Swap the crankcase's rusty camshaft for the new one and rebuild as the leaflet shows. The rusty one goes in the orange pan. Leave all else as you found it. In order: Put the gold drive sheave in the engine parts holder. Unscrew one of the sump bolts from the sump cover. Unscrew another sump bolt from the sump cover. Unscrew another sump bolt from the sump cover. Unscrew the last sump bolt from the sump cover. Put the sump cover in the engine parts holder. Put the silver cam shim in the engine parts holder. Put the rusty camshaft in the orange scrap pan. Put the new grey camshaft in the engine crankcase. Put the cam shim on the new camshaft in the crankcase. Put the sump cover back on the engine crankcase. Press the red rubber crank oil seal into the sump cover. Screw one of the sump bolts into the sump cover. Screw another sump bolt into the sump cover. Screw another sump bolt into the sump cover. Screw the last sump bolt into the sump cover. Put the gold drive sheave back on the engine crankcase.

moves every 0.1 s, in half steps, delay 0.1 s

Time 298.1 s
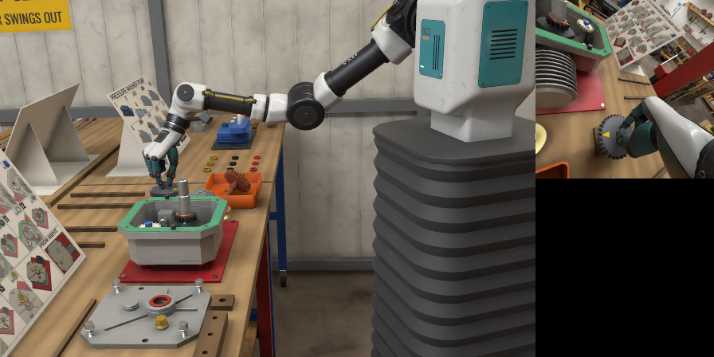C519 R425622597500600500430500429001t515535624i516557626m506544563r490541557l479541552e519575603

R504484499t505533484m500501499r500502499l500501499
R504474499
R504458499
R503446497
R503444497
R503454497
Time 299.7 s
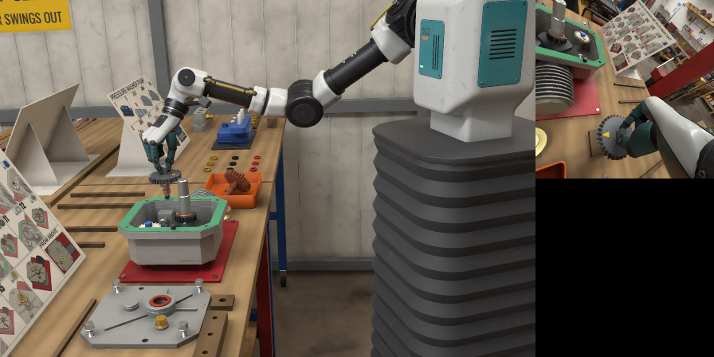C519 R425612597500600500430500429001t515535624i516557626m506545563r490543556l478542551e519574605

R506482490
R507470481
R509450464
R510432447
R512408426
R514396409498498501500
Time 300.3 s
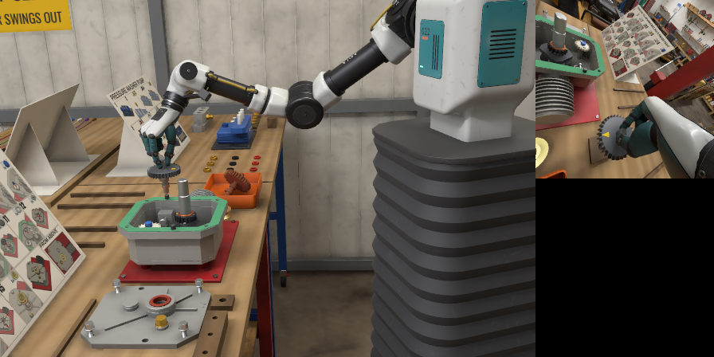C519 R426604592500600500429500429001t515535624i516557626m506545563r490543556l478542551e518575603

R517408391
R519432376
R521460369499498498500
R519478370
R520490374
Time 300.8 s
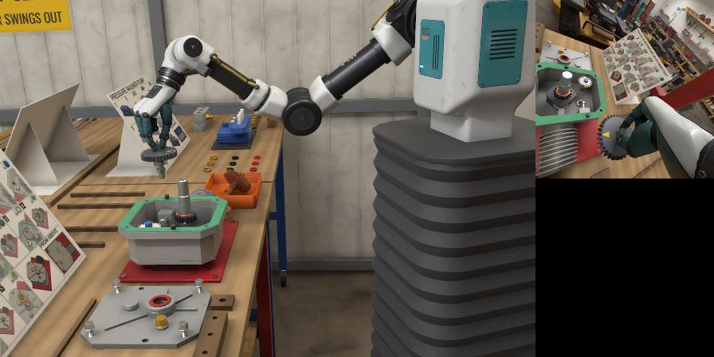C519 R429587565499600499430499428001t515535624i516557626m506545563r490543556l478542551e515576586

R520494374498498501500
R520500380
R517512393
R513534430
R507554467
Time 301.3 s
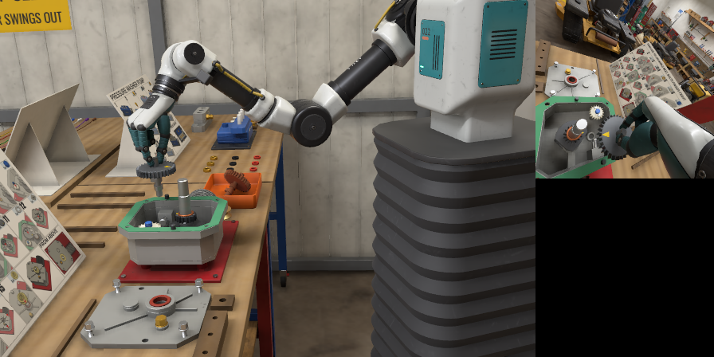C519 R433589534500600498431499428001t515535624i516557626m506545563r490543556l478542551e519577560

R503562495
R502554501
R502540501
R503526497
R503510497
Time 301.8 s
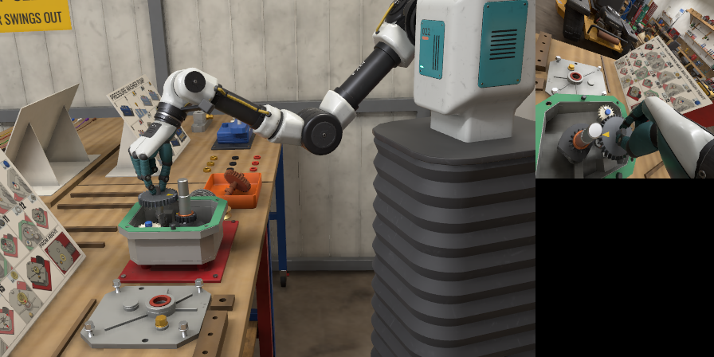C519 R434603533500600498431499427001t515535624i516557626m506545563r490543556l478542551e523582560

R503500497
R504494499
hold
hold
hold
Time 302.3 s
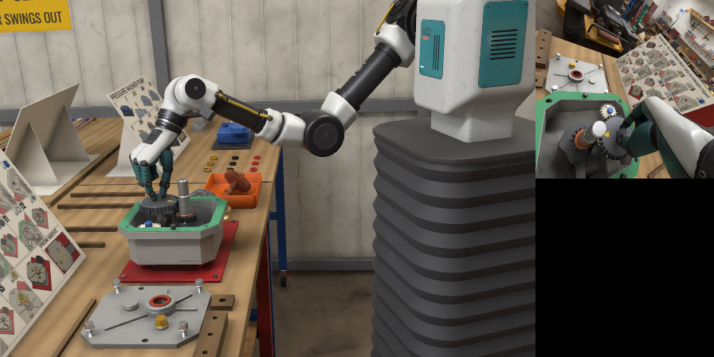C519 R434605532500600498431499427001t515535624i516557626m506545563r490543556l478542551e523582560

hold
hold
hold
hold
R504498499499500502500
R502504499497500503500
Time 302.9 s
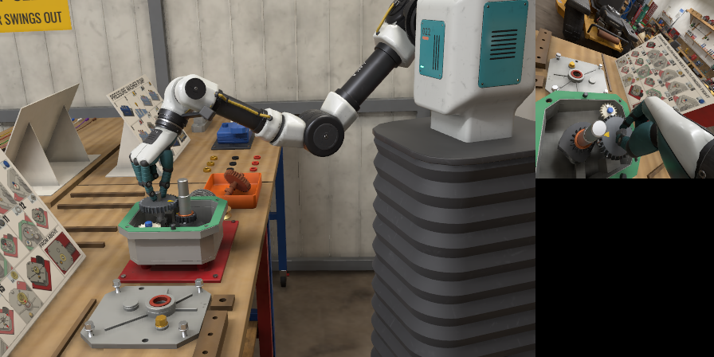C519 R434605532500600498431499428001t515535624i516557626m506545563r490543556l478542551e523582560

R502510501
R502512499
R504512499
R503510497501500502500
hold
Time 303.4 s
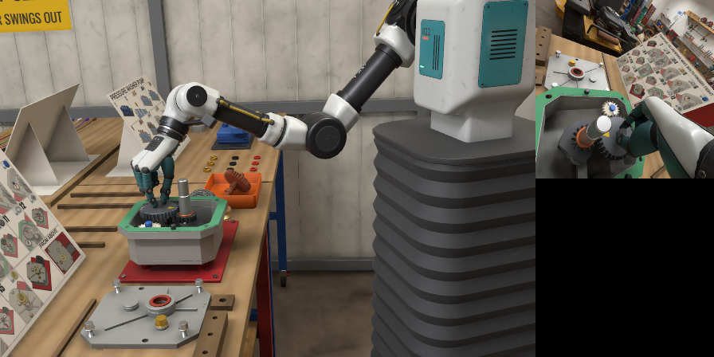C519 R434609533499600497431497428001t515535624i516557626m506545563r490543556l478542551e525584561

hold
hold
R504496499
R504502499
R504504499
R502502499
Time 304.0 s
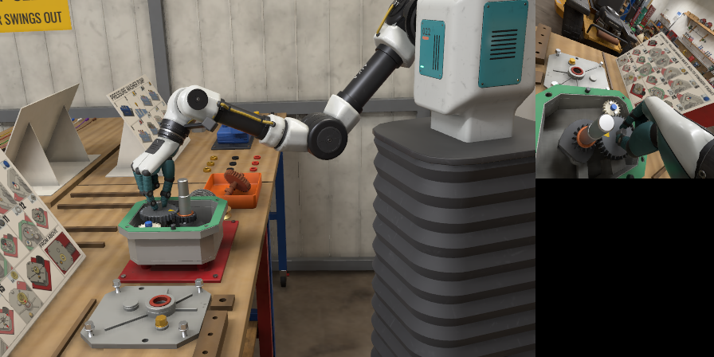C519 R434611532498600497431497428001t515535624i516557626m506545563r490543556l478542551e525584561

R502498499
hold
hold
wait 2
R502496499
hold
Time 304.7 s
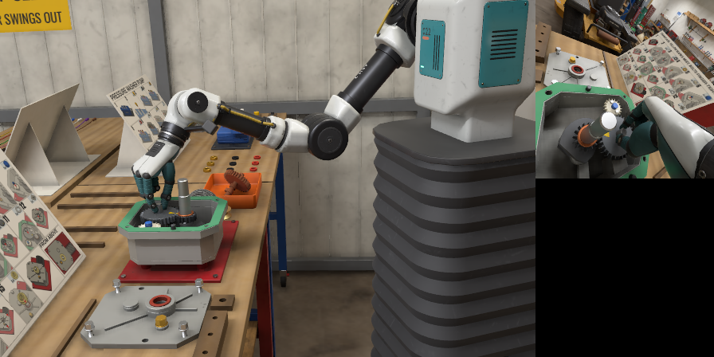C519 R434612533498600497431497428001t515535624i516557626m506545563r490543556l478542551e526585561

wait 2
R503500497t503518494i503482493
R503498497t500499500i500499500
Rt500498500i500502500
Rt500496500i500504500
Rt500492500i499510499m500500502r500499502l500499501
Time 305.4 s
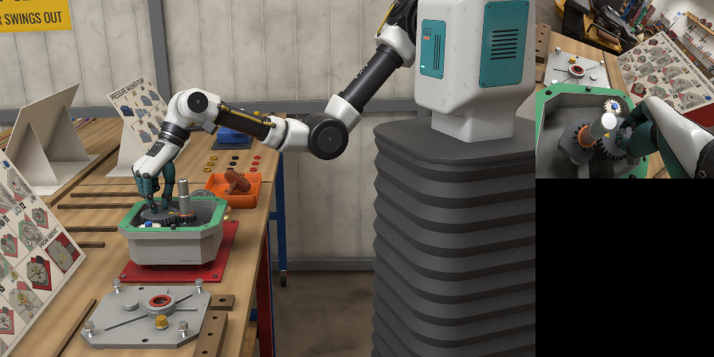C519 R434612532498600497431497428005t515532624i516559626m506545563r490543556l478542551e525584561

Rt500492500i499510499m500498506r500497503l501497503
Ri499506500m500499504r500498506l501498505
Rt500496500i500501500m500499506r500499504
Rm500500505l500500502
Rm500500505r500500502l500500502
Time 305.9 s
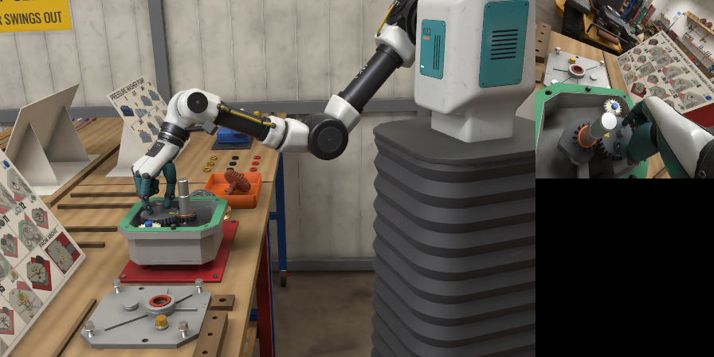C519 R434612532498600497431497428017t515524624i515568625m506543569r490540562l479539556e525584561

R502496499
R502494499t500500501m500500502r500500502l500500502
R502486499r500500502l500500502
R504474499t500502500r500500502
R504452505t500503500r500500502l501500502
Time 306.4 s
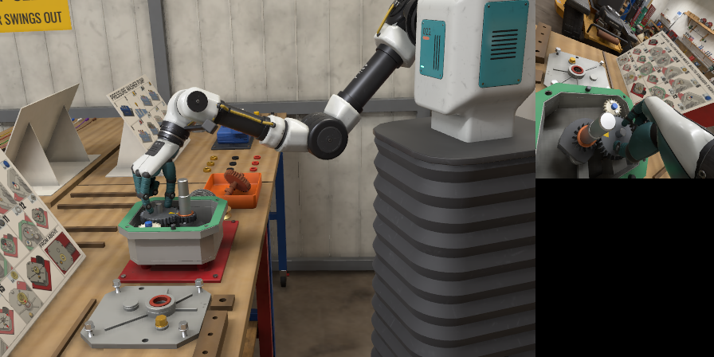C519 R434611533498600497431497428017t515523625i515568625m507543574r490540564l478539558e525584561

R502426514
R499416546502504499500
R499428590503510497500
R499452619503512497500
R499470619503512497500
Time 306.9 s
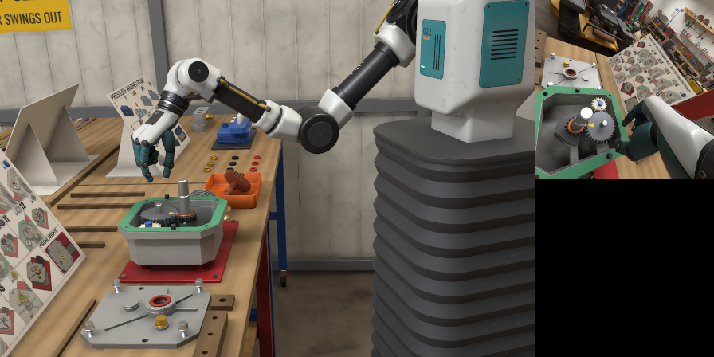C519 R433596545499600499428498431014t515526625i515568625m507543574r490540566l479539560e521582567

R498482596501510498500
R501488562502506499500
R503492532502502499500
hold
hold
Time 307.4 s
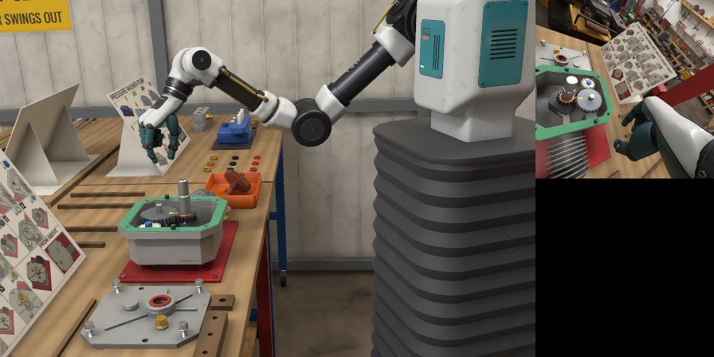C519 R433593563500600500424500435014t515526625i515568625m507543574r490540566l479539560e519581583

R501496498
hold
hold
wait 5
Rt500497500i500504501
Rt500486501i499516502
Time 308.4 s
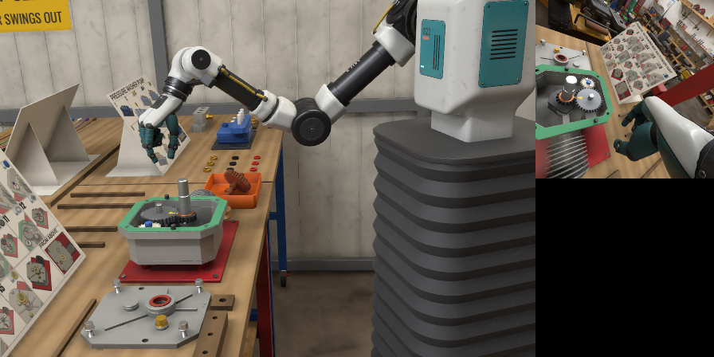C519 R432593563500600500424500435014t515526625i515568625m507543574r490540566l479539560e519581583

Rt500473501i499528501
Rt500468498i500530497
Rt500476497i501520496
Rt500487497
hold
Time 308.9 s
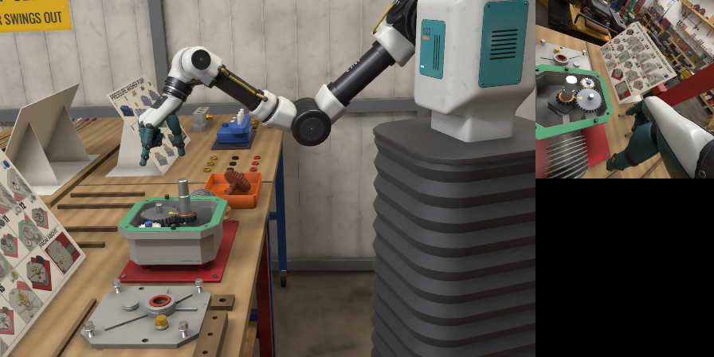C519 R432593563500600500424500435064t515493624i515600625m506543574r490540566l479539560e519581583

hold
hold
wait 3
R501500510500506500500t500515501i500488501
R501504525500512500500t500517499
R498510552500520500500t500514496i500488498
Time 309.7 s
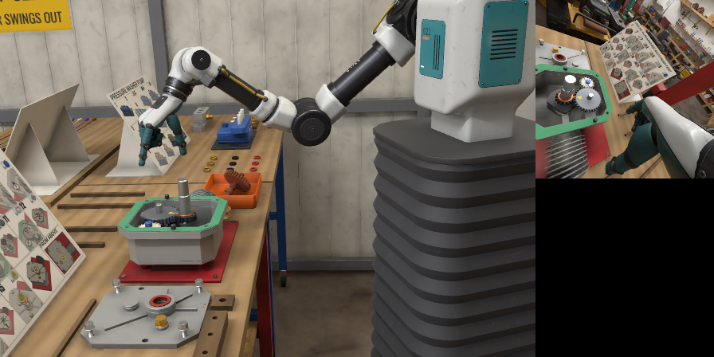C519 R432593564500600500423500436058t515497624i515597626m506543574r490540566l479539560e519581583

R495516576500530500500t500510491i500488488
R490524605500540500500t501511485i501487483
R489528624500548500500t501512487i501490486
R490530632501552502500t500507494i500496497
R490532632501554502500t500504499i500496500m500500499r500500499l500500499
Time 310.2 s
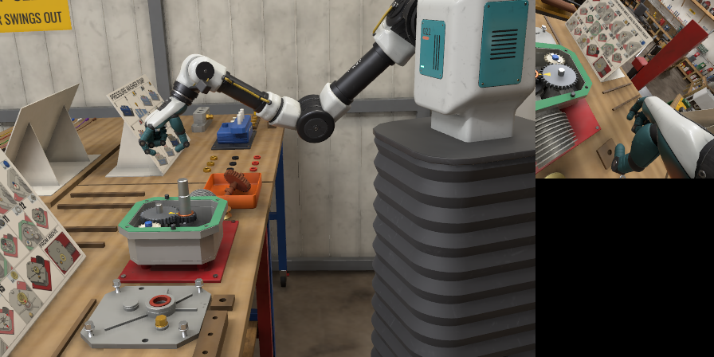C519 R430599587500600500407500462028t516517608i516577608m506543574r490540566l479539560e523583597

R489540630501554502500t500503499i500498499m500500501r499500500
R488552626502550499500t500501498r500500501
R492576602502540499500t501502499i501498499r500500501
R494596574502530501500t500504499i501493498m500500499r500500499
R499602540501518502500t500501500i500498500m499500500r500500499
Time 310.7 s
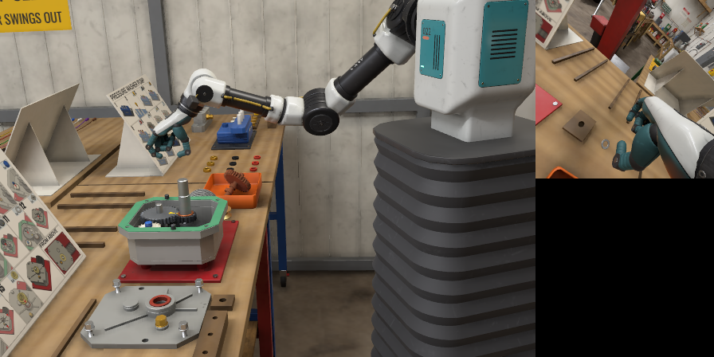C519 R427613617501600500400501502022t516521607i517573608m506543575r490540566l479539559e528581611

R502592514t500503499i500496499m500500499r500500499
R502568501t500499500i499503501m500500501r500500501l500500501
R503544497i500502500
R503520497
hold
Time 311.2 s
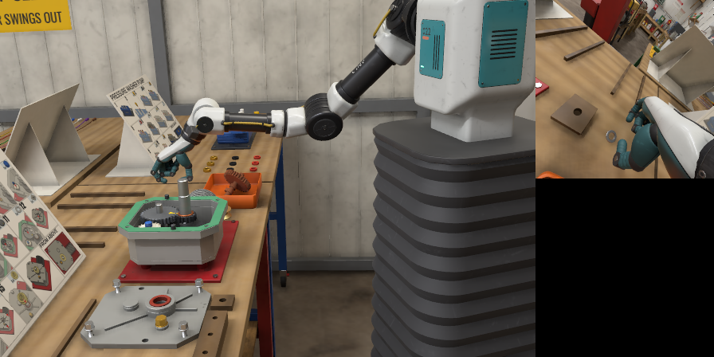C519 R426631620500600499400500507020t516522606i517572608m506543575r490540566l479539560e530584608

hold
Rm500500499
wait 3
R501494498
R501492498
hold
hold
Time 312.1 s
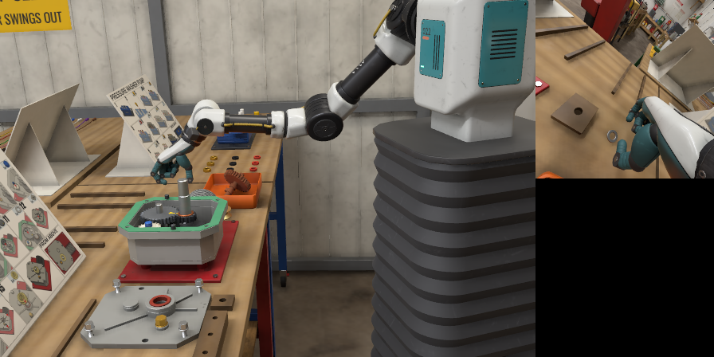C519 R426632620500600500400500507021t516522606i517572607m506543574r490540567l479539560e530584608

hold
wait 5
R502510499
R502526499
R502544499
R501550498502502499500
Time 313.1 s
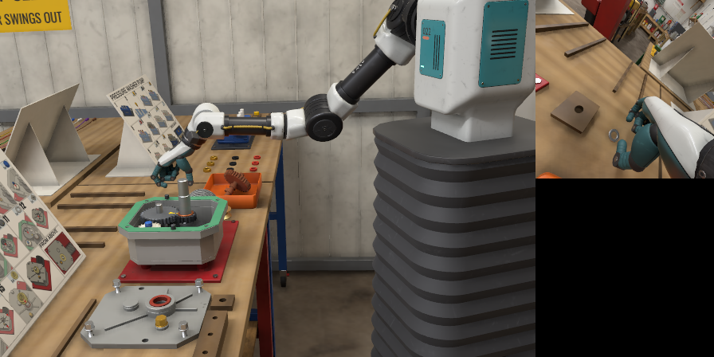C519 R426636621500600500400500507021t516522606i517572607m506543574r490540567l479539560e530585606

R501544498
R501530498
R504516499
hold
hold
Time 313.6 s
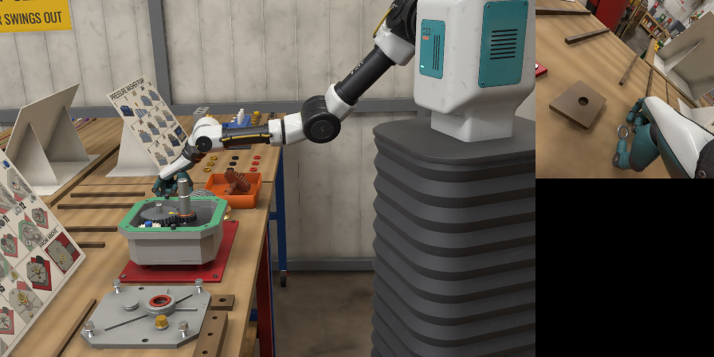C519 R426644620500600501400500508021t516522606i517572607m506543574r490540567l479539560e528585603

Rt501505500i500496501
hold
Ri500496501
Ri500496501
Rt500501500i500495500
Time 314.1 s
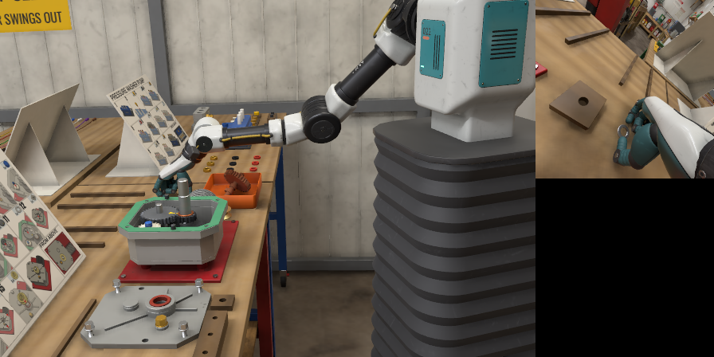C519 R426644620500600501400500508014t517526606i517568607m506543574r490540567l479539560e528585603

Rt500502500
Rt500503500i500495500
Rt500503500
Rt500499500i500500501
Rt500501499i500498499m500500499r500500498l500500499
Rt501503498i501497498m500500497r500500497l501500497
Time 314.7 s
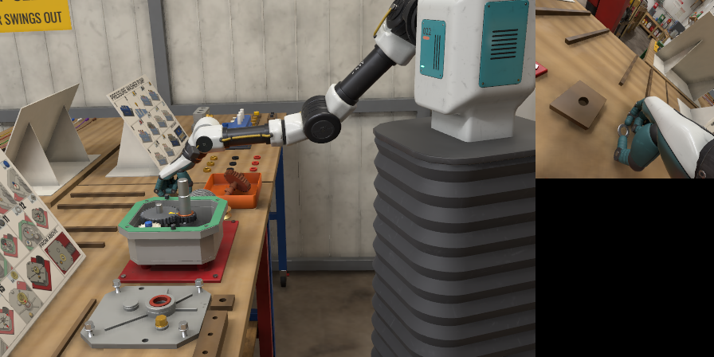C519 R426644620500600501400500508010t517528606i518564608m506543574r490540567l479539560e528585603

Ri501496499m500500497r500500497
Rm500500497r500500497l501500497
Rm500500497r500500497
Rt499503499m500500497r500500497l500500498
Rm500500497r500500497l500500498
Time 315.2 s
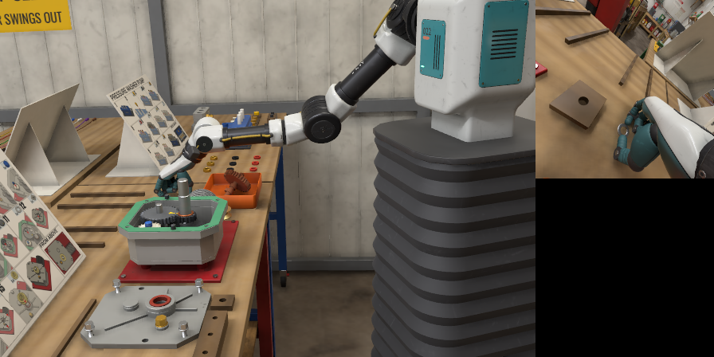C519 R426644621500600501400500508010t518529606i518564607m506543569r490540562l479539556e528585603

hold
Rm500501497r500501498l500501498
hold
hold
R504492499r500501499l500501499
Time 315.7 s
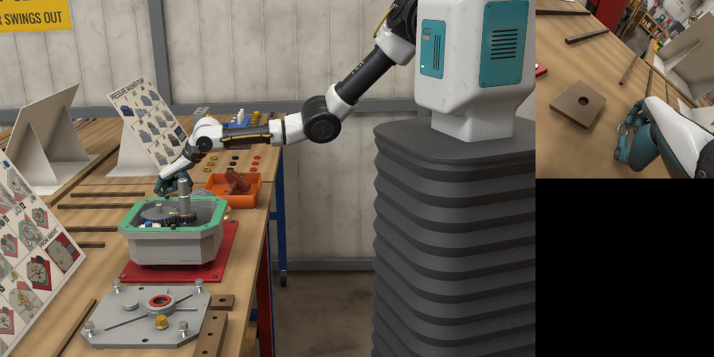C519 R426644620500600501400500508010t518529607i518564608m506544565r490541559l479540553e528585603

R504484499
R502476499
R501470498
R503466497
R504462499
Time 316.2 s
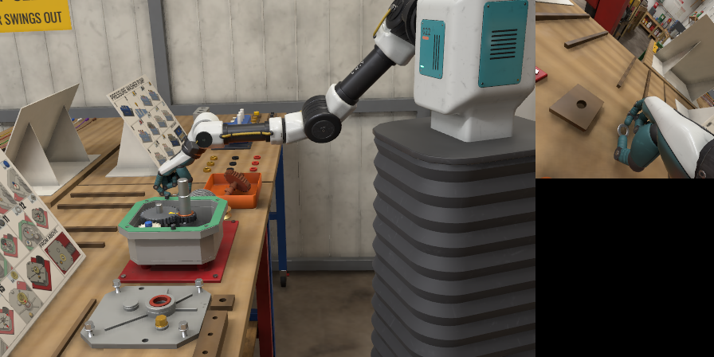C519 R426639620500600501400500508010t517529607i518564608m506544565r490542558l478541552e529585605

R504460499
R502462499
R501474498
hold
hold
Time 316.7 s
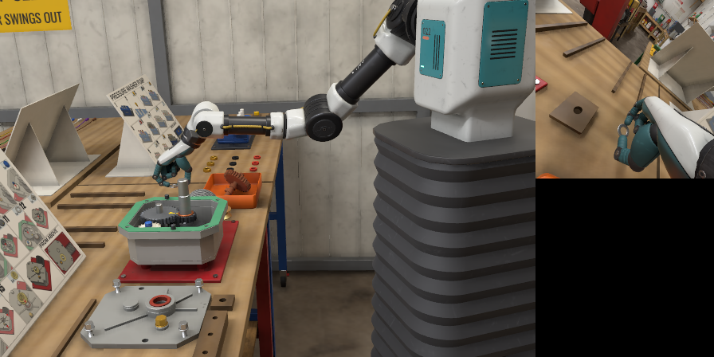C519 R426633620500600501400500508010t517529607i518564608m506544565r490542558l478541552e530584607

hold
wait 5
R504484499
R504468499
R504438499
R502414493500498500500
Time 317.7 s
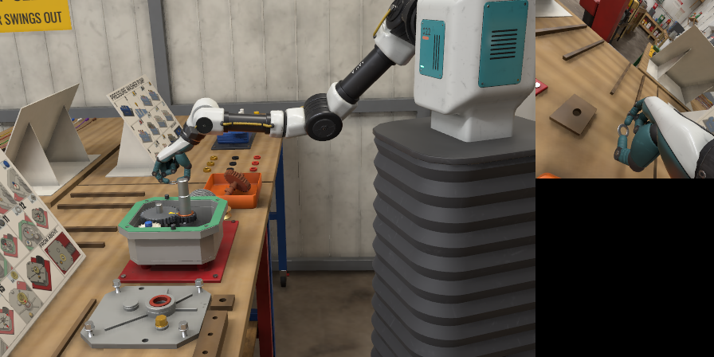C519 R426629620500600501400500508010t517529607i518564608m506544565r490542558l478541552e530584607

R504392470500492500500
R508388440498482501500
R510412404500472500500
R512446374500464500500
R513478357499460498500
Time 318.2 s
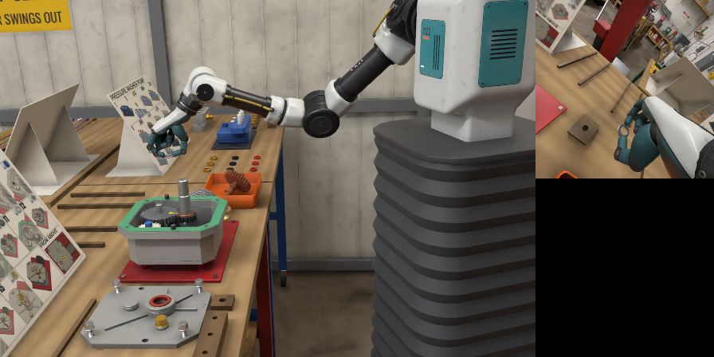C519 R427608607500600501400500495010t517529607i518564608m506544565r490542558l478541552e528582608

R514488352499458498500
R514494352499458498500
R515494354500458500500
R515496354498458501500
R515496354498458501500
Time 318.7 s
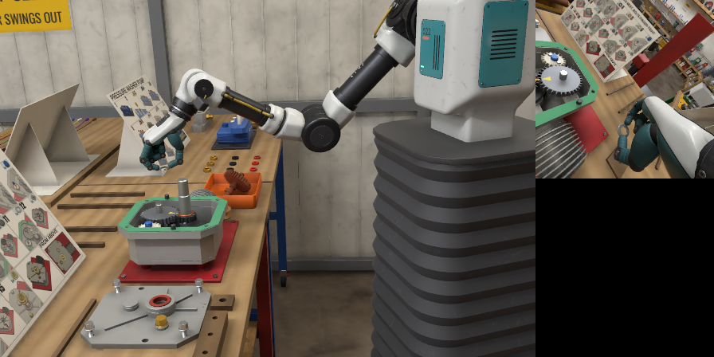C519 R430606572500600501408500461010t517529607i518564608m506544565r490542558l478541552e525586588

R513494357500460500500
R514496359500460500500
R512500374500464500500
R512508397498470501500
R509516437500482500500
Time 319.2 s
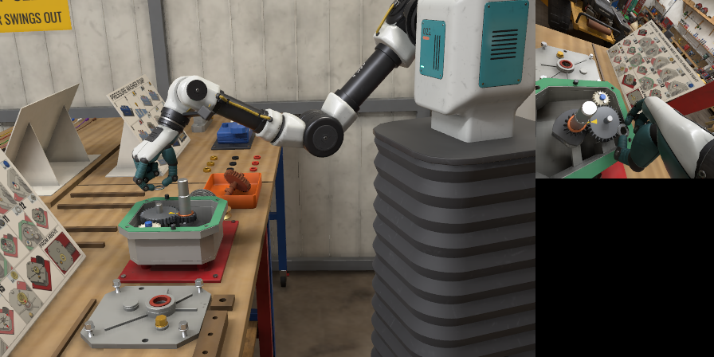C519 R433607537500600500427500431010t517529607i518564608m506544565r490542558l478541552e523583562

R506520469500492500500
R504514493
hold
hold
R501496498
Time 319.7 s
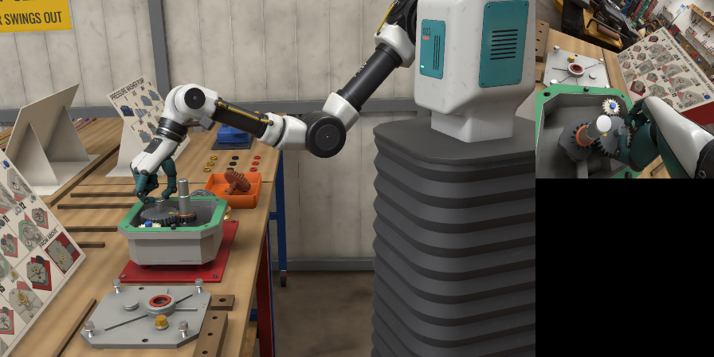C519 R433610533500600500430501429010t517529607i518564608m506544565r490542558l478541552e524583560

hold
hold
hold
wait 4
R502504499
R502510499
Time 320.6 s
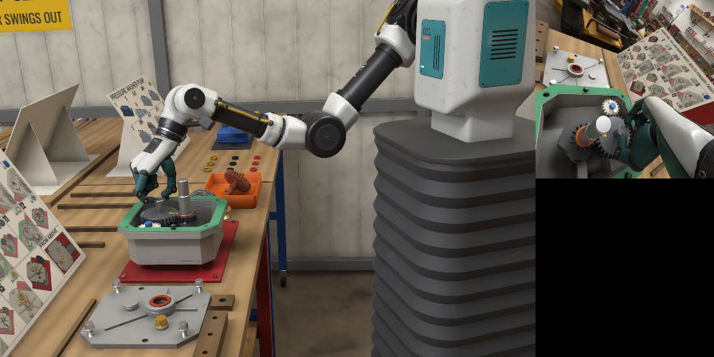C519 R433610533500600500430500429010t517529607i518564608m506544565r490542558l478541552e524583560

R504516499
R504514499
R503508497
hold
hold
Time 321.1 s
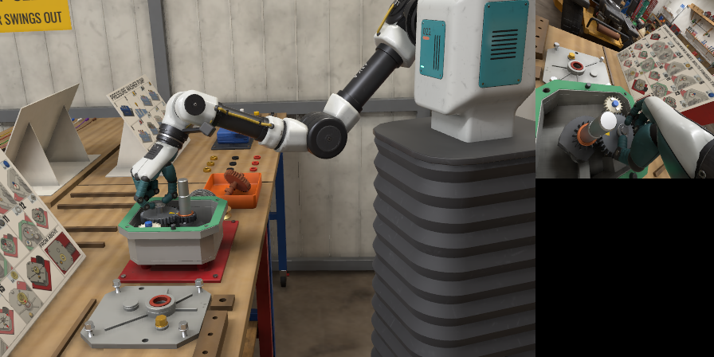C519 R433614533500600500430500429010t517529607i518564608m506544565r490542558l478541552e525584560

R502496499
hold
R502500499
R502504499
R504510499
R504512499
R504510499
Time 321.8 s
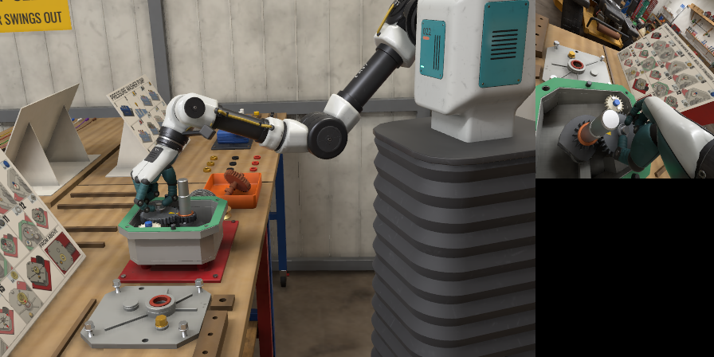C519 R433615533500600500430500429010t517529607i518564608m506544565r490542558l478541552e525584561

hold
hold
hold
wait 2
Rt500501500i500497499
Rt499500500i500499500
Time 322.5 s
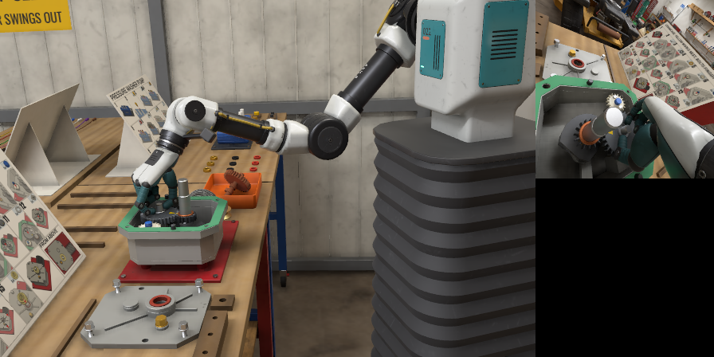C519 R433617533500600500430500429010t517529607i518564608m506544565r490542558l478541552e525584561

Rt500498500i500502500
Rt500495500i500505500
Rt500493501i499508500m500500502r500500502l500500502
Rt500496500m500499505r500499504
Rm500500506l501497503
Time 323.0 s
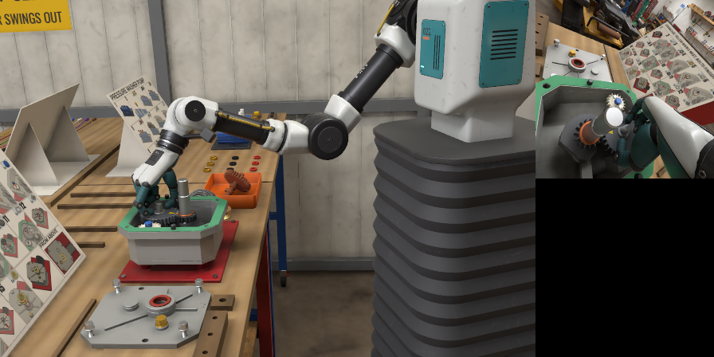C519 R433617533500600500430500429019t517523607i517570608m506544566r490541559l478541553e525584561

Ri500500499m500500506r500500504l501498503
R501496498m500500504r500501503l501499503
Rm500500503r500500502l500500502
Rr500500502l500500502
Rm500500501l500500502
R504488499r500499502
